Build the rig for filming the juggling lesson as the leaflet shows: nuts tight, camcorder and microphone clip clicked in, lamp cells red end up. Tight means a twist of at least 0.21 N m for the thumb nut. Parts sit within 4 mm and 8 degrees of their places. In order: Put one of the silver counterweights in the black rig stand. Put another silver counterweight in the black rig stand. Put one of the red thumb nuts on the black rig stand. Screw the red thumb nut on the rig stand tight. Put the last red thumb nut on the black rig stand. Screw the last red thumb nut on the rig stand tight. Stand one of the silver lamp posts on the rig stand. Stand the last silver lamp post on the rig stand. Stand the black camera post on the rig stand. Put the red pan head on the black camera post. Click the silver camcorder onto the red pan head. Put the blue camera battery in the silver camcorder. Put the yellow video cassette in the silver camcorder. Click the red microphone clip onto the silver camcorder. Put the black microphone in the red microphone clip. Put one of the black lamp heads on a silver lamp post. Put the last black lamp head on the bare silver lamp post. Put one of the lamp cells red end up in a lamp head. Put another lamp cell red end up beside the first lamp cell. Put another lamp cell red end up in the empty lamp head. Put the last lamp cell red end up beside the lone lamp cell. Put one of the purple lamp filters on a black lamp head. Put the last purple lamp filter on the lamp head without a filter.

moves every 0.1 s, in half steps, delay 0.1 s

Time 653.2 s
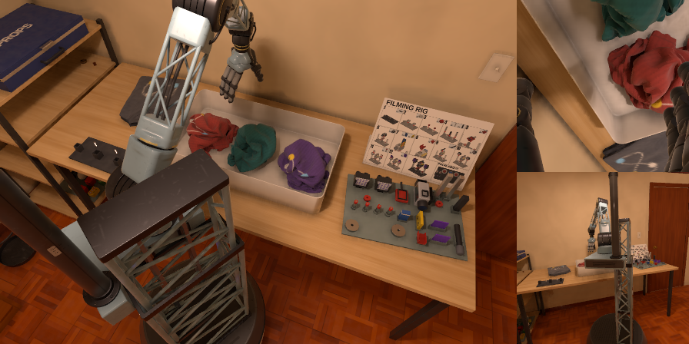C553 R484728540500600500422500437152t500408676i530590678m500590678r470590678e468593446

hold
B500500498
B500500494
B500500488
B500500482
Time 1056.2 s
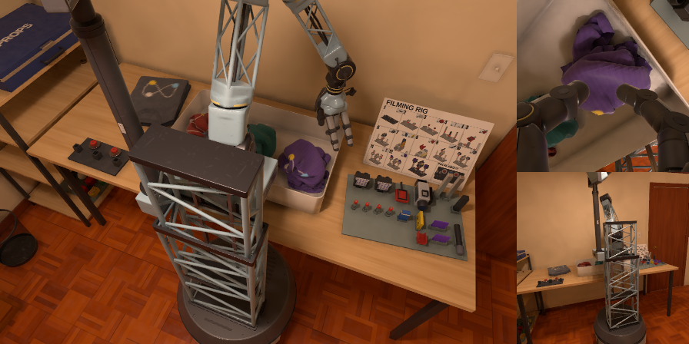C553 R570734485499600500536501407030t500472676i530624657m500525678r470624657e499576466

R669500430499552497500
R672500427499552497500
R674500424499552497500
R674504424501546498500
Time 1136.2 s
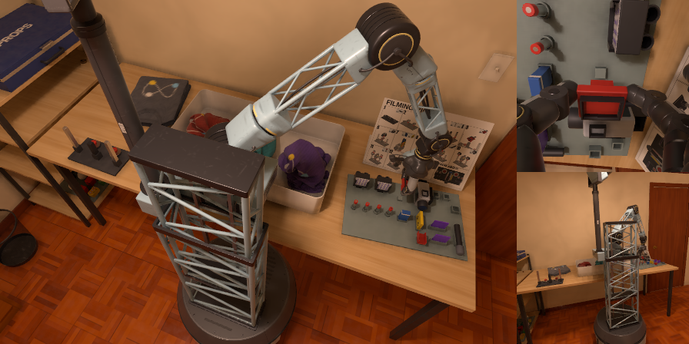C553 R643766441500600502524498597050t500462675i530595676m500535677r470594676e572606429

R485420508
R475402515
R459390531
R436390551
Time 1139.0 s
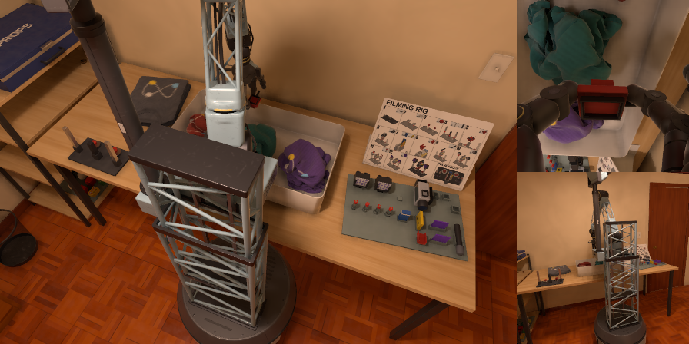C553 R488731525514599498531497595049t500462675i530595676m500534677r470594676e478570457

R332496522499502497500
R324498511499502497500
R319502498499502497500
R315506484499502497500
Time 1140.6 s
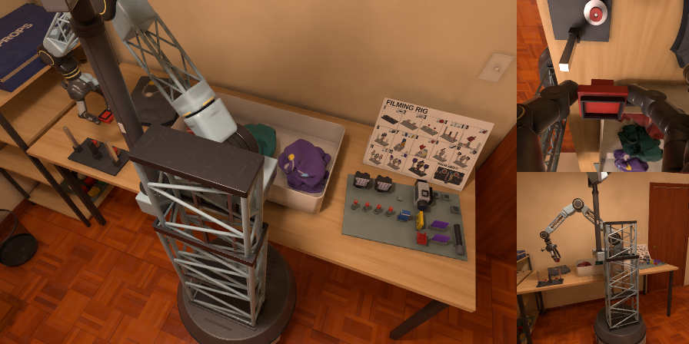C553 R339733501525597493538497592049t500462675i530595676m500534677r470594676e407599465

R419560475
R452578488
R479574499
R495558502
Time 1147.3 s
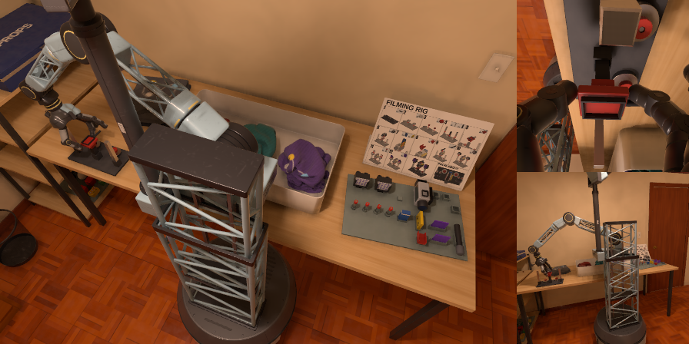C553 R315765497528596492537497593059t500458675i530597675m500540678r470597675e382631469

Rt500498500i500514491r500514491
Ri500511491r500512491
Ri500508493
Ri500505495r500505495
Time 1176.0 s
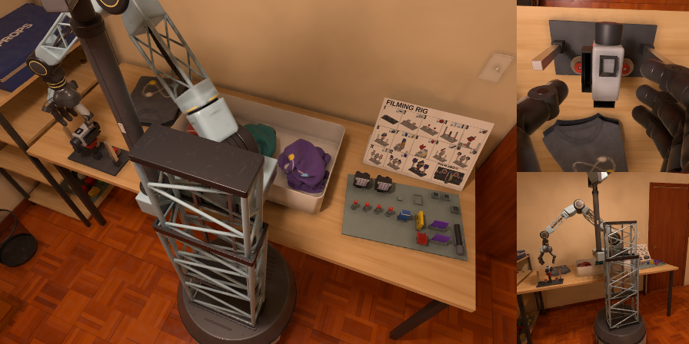C553 R321735495498600502408497539077t500448676i530549678m500549678r470549678e414598473

Rt500498501i500505501m500503501r500505501
Rt500488504i500520502m500513503r500518501
Rt500478504i500549495m500527502r500549495
Rt500469501i500558486m500533499r500560485
Rt500473498i500544484m500527497r500546482
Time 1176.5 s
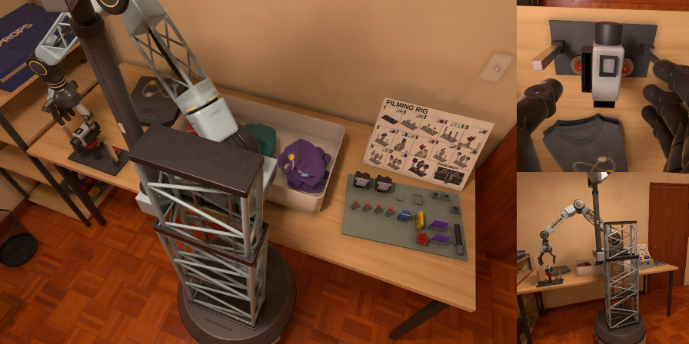C553 R321735495498600502408497539103t500437679i530573680m500563681r470572680e414598473

Rt500482497i500526485r500523487
Rt500490498i500514489r500513491
Rt500494498i500509493r500509493
Rm500501500
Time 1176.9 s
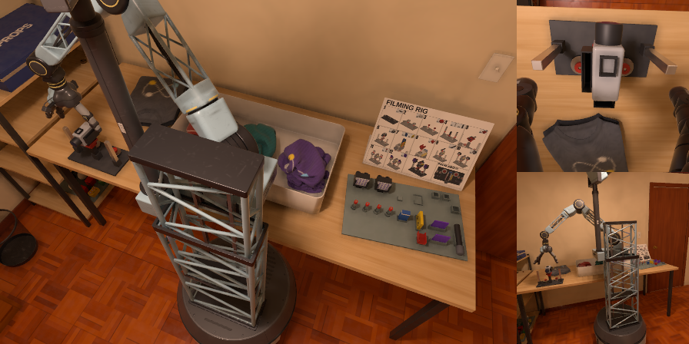C553 R321735495498600502408497539152t500410677i530620661m500589678r470619661e414598473

R503494499t500502499m500497500
R504482500t500506499m500493500
R518474504t500509500m500490500
R539474512t500510499m500490499
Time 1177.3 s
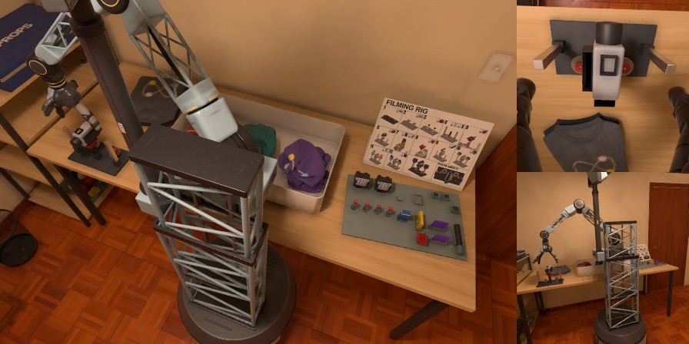C553 R321734495498600502408497539151t500412676i530625657m500586679r470624657e415598472

R565484518t500510500m500490500
R587492522t500508500m500490500
R608500525t500506500m500490500
R626500529t500506500m500489500
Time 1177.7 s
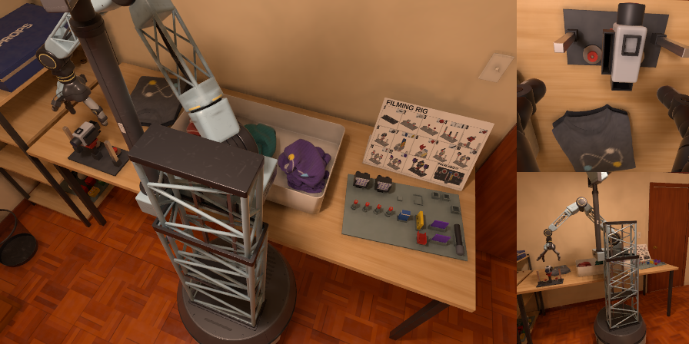C553 R333730498497600502408497539126t500423676i530625657m500573678r470624657e424591472

R644498533t500507500m500489500
R661498535498498499500t500508500m500489500
R666500537t500508499m500489500
R663502540t500508499m500489500
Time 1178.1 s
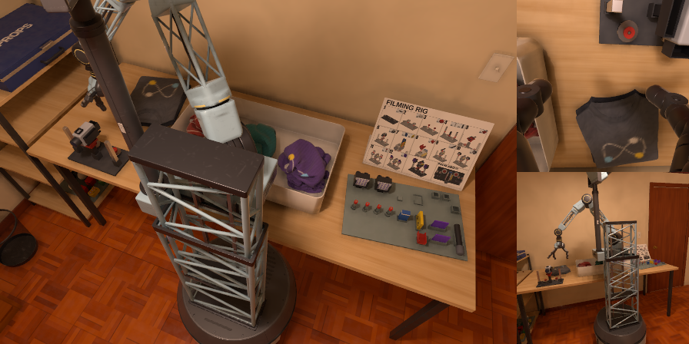C553 R362730504497600502408496538105t500431676i530625657m500559678r470624657e441582470

R658504540499498497500t500508500m500489500
R657506537t500509500m500489500
R656506530t500510500m500488500
R653506524499500497500t500510500m500488500
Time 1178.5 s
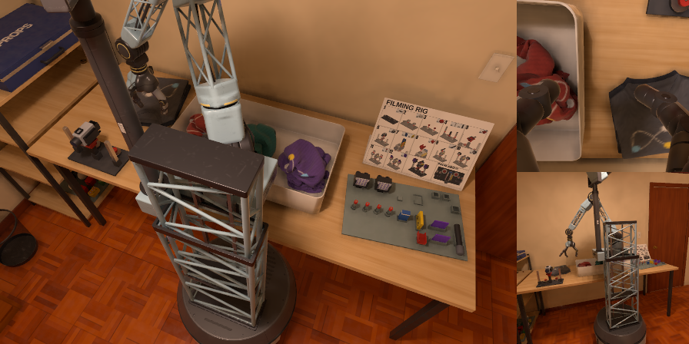C553 R395731512497600501407497537082t500440676i530625657m500546678r470624657e460576466

R650504516499498497500t500509500m500488500
R645502512t500509500m500495500
R642500504499498497500t500510500m500495500
R639498498t500512500
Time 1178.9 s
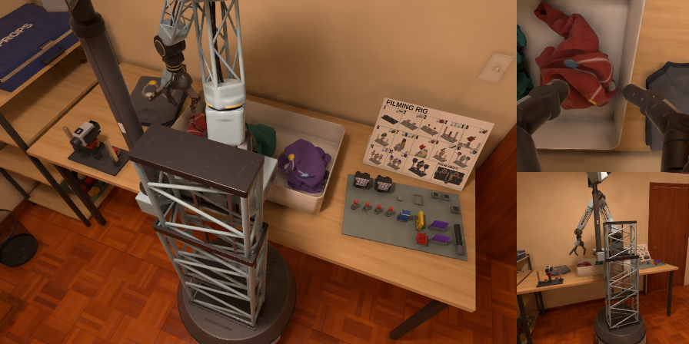C553 R426732516497600501407497536058t500451676i530625657m500532678r470624657e474572461

R637498492499498497500t500512500
R635496487t500508500
R635496482t500508498i500497503m500486496r500497502
R634498480501498498500t500502500i500499500m500499500r500501500
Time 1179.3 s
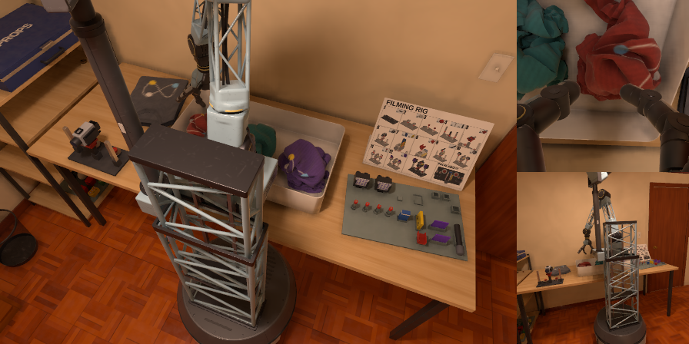C553 R454732514498600501406498534044t500463676i530625657m500530678r470624657e485568453

R635502473t500504500m500503501
R635504467499498497500i500502498
R633502464t500502500
R631498463499498497500m500501500
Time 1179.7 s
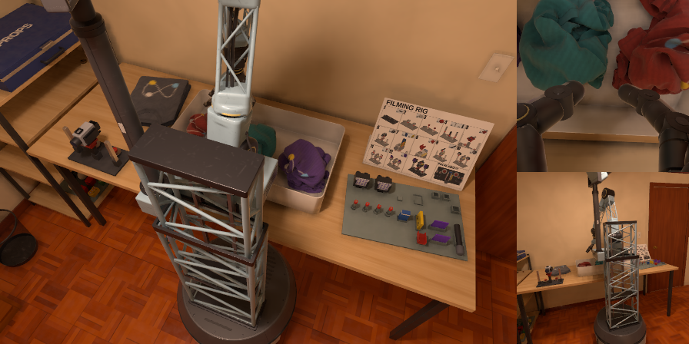C553 R481732509497600501406497533038t500467676i530620661m500528678r470624657e493566445

R629496462
R628496455
R630498447499498497500
R632500441
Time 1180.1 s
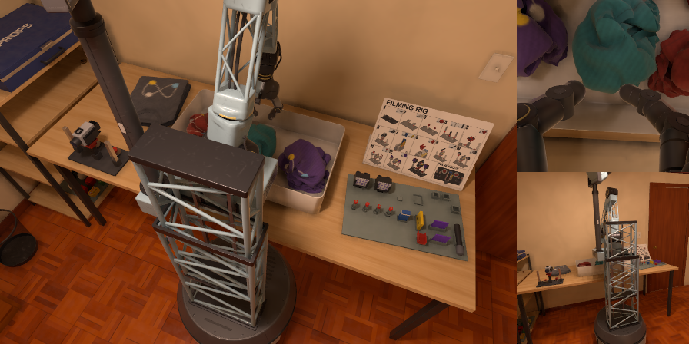C553 R508731501498600501405497532038t500468676i530623659m500529678r470625657e499565437

R637502437
R642502435499500497500
R643498433497498496500
R646494432
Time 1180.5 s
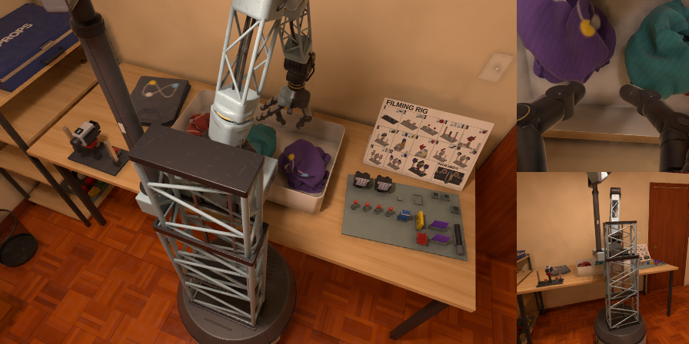C553 R536732488498600501405497530038t500468676i530623659m500529678r470625657e507566431

R650494428499498497500
R657502422499498497500
R663508414
R667508407497498496500
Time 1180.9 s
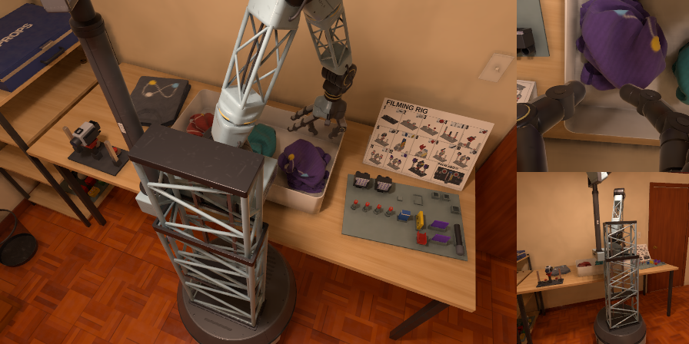C553 R566731473498600501404498528038t500468676i530623659m500529678r470625657e518568426

R667504396
R663500385499498497500
R660498379499498497500
R656494373498498495500
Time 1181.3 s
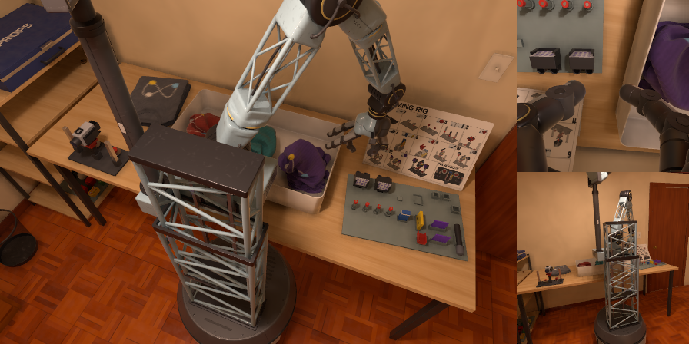C553 R599732451498600500404498527038t500468676i530623659m500529678r470625657e534574417

R650500372498498495500
R644514376
R624544393
R586582426
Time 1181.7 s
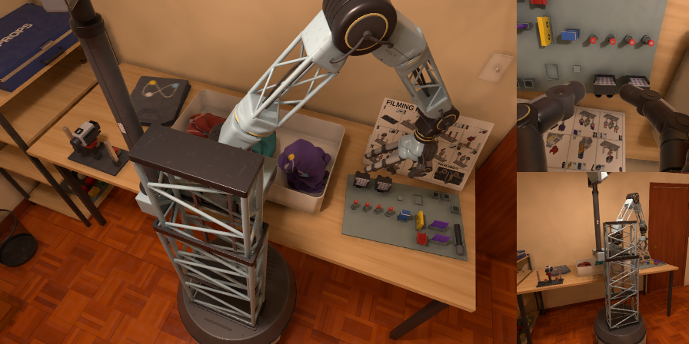C553 R630732425499600500403499525038t500468676i530623659m500529678r470625657e549583405

R548610461
R519616489e570562507
R505606503
R498588508
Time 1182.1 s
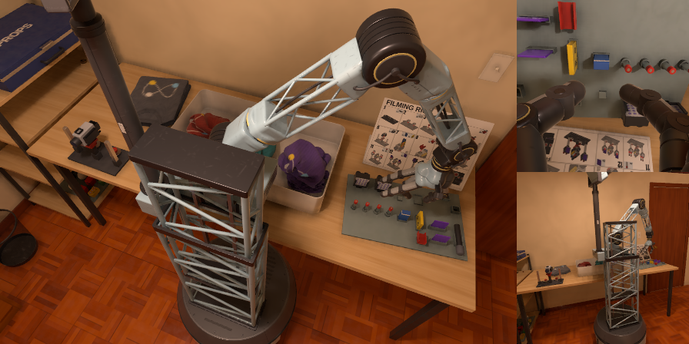C553 R642752414499600500403499525038t500468676i530623659m500529678r470625657e566597400

R497568507
R500548504
R501530503
R500514500
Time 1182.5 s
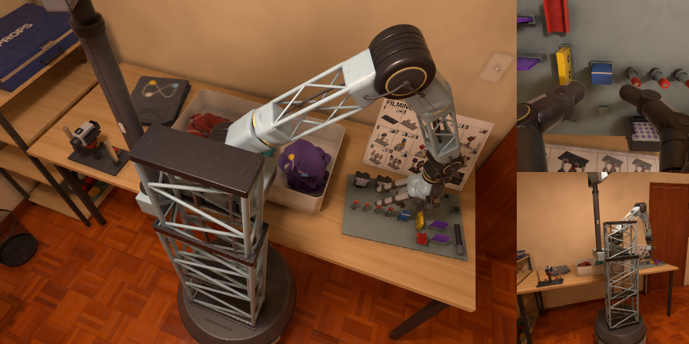C553 R642767415500600500403500525038t500468676i530623659m500529678r470625657e574605402

hold
hold
hold
hold
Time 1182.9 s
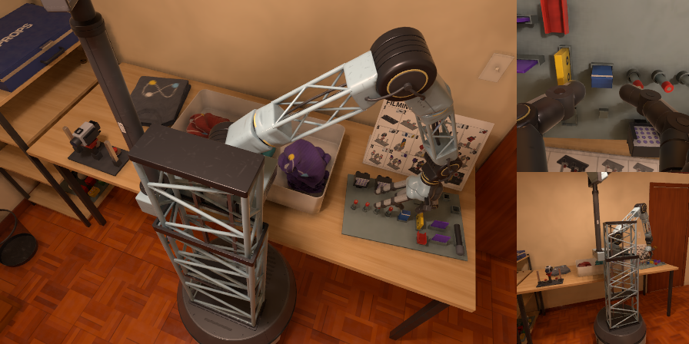C553 R642769415500600500403500525038t500468676i530623659m500529678r470625657e575606402

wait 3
R499502502
R499504502501498503500
R501510503500498504500
R503516504500498504500
R502520505500498504500
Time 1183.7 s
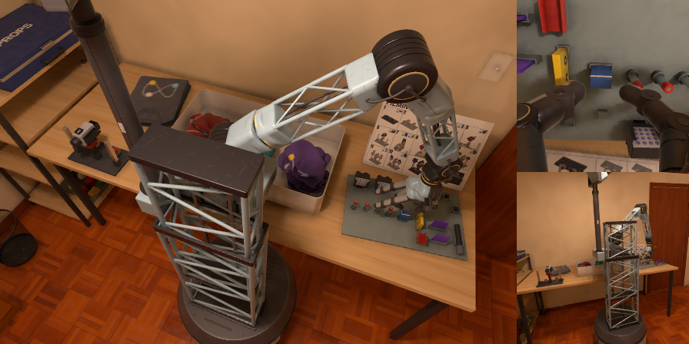C553 R642770415498600500403498525038t500468676i530623659m500529678r470625657e576607402

R502520505502498505500
R503522504
R503524504
R500520504
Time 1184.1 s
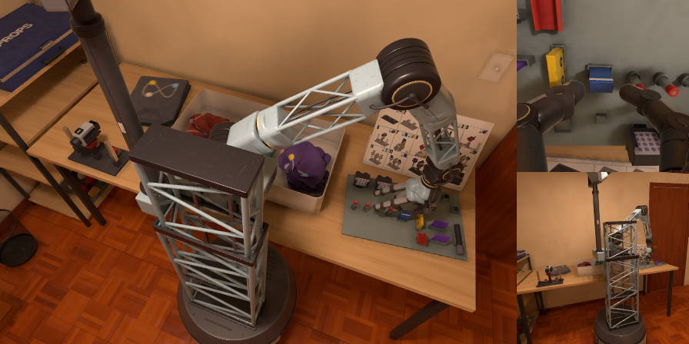C553 R643775416495600501403495523038t500468676i530623659m500529678r470625657e579611401

R497518501
R498514499
R499512497
R498508499
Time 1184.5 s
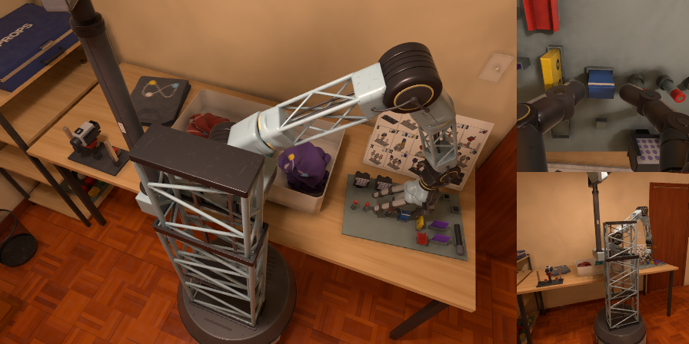C553 R642778416495600501403495523038t500468676i530623659m500529678r470625657e581614401

R498506499
R498504499
hold
hold
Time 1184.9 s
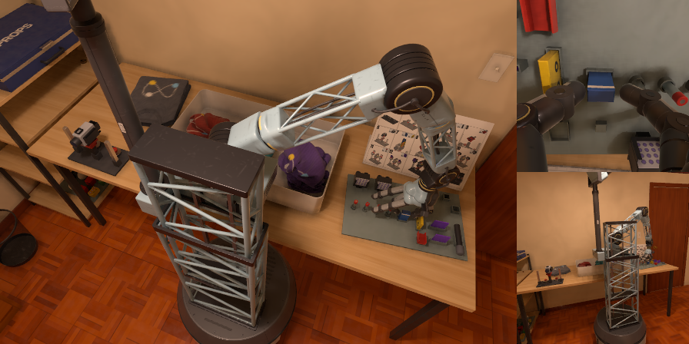C553 R642779416495600501403495523038t500468676i530623659m500529678r470625657e581615401

hold
R502502501t500503500i500502498m500496500
R504504502t500505500m500495500
Rm500495500
Rt500505500m500495500
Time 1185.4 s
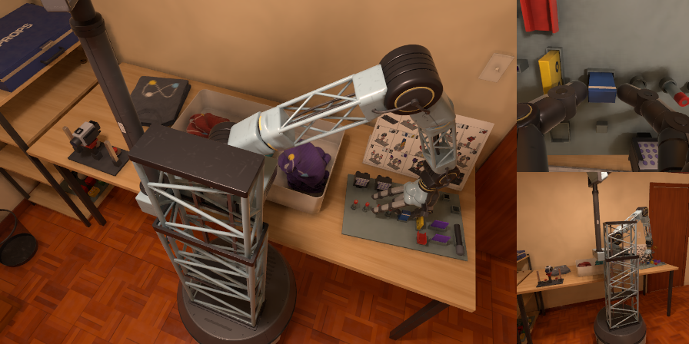C553 R643780416495600501403495523031t500471676i530622659m500526678r470625657e582615401

Rt500505500m500495500
Rt500501500m500498499
Rt500506498i500501499m500489496r500497503
Rt500512496i500497502m500480492r500493506
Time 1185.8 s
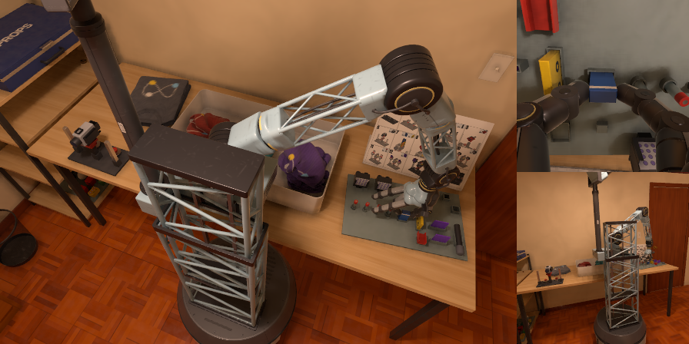C553 R643780416495600501403495523027t500473676i530622659m500524678r470625657e582616401

Rt500517494i500493505m500474489r500493506
Ri500493506r500492506
Rt500517494i500495503m500475490r500492506
Ri500498502r500492506
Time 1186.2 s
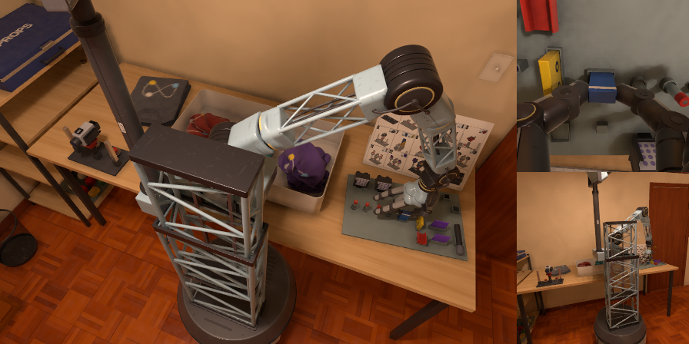C553 R643780416495600501403495523024t500474676i530612668m500522677r470616664e582616401

Ri500496502r500492505
Ri500493504r500492505
Ri500493504r500492505
R499498502i500493504r500492505
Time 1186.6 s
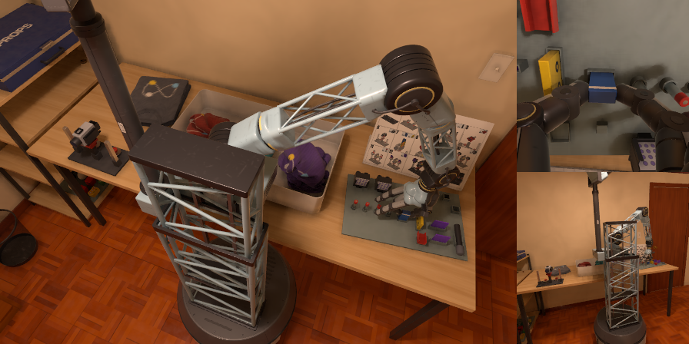C553 R643780416495600501403495523024t500474676i530605671m500522678r470606671e582616401

R499496502
R498492499i500495502r500496502
R499488497
R500482500i500497501
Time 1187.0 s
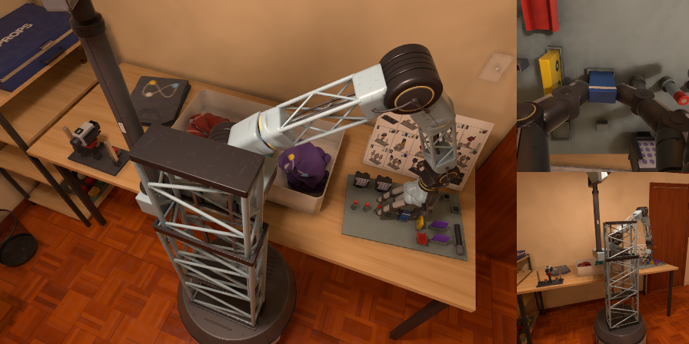C553 R642779416496600501403496523024t500474676i530598675m500522678r470599675e581615401

R499478502i500497501r500498500
R500472500
R500466500r500497501
R502460501
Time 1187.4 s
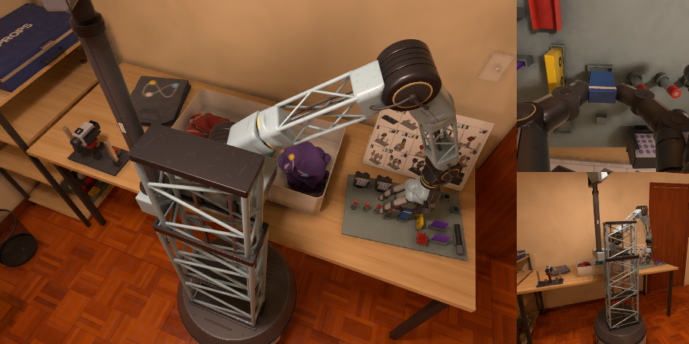C553 R642774416496600500403496523024t500474676i530595676m500522678r470596675e579612401

R501460503
R501474503
R499490502
hold
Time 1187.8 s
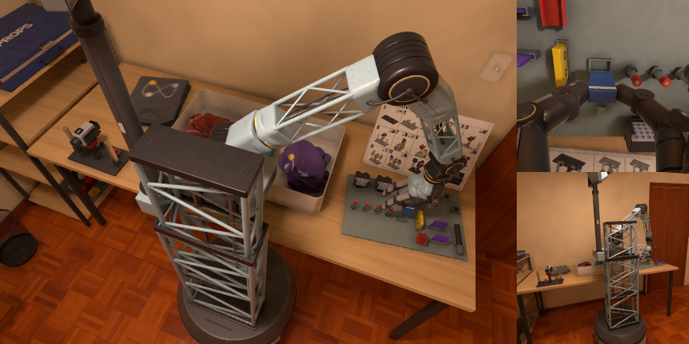C553 R643768417496600501403496523024t500474676i530595676m500522678r470595676e576608401

hold
R500488500e494492508
R500474500
R501454503
